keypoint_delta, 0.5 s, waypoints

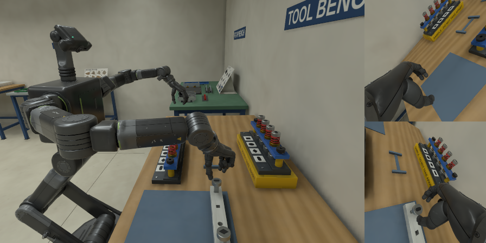R 101 400 576, 0 100 1, 74 0 68, 46, tips 15 17 124, 24 78 125, 7 77 125, -10 40 66, -21 39 60. L -32 338 1278, 0 100 0, -93 1 37, 50, tips 15 -14 124, 24 -80 125, 6 -80 125, -10 -40 66, -21 -39 60. Base. Camera 1359, -1 35 94, 100 4 0

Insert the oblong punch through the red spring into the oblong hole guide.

R501538499497499496503499502t500500500i500499500m500499500r500500499l500500500 L500500500504500498496500502t500500500m500500500l500500500 B500500500
